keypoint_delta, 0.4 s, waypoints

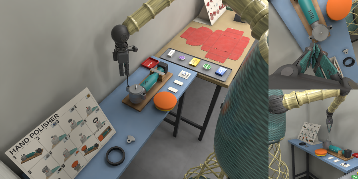R -83 701 839, 0 100 0, 17 0 -99, 4. Base. Camera 929, -3 71 71, 100 4 0

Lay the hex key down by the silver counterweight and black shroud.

R491524352512499500515499510 B500500500
